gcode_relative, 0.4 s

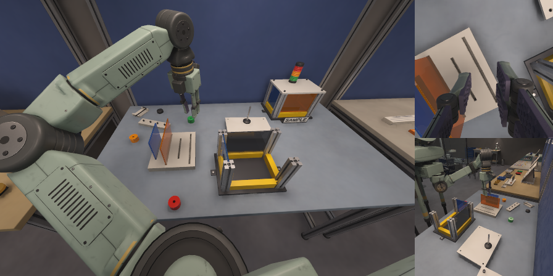R 681 -80 210, 11 -9 -99, -64 -77 0, 28. Base. Camera 235 -21 500, 69 -19 -70, -27 -96 0

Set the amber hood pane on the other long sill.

G91 G1 X45.9 Y83.5 Z-28.9 A-0.3 B0.3 C21.5 S28.0
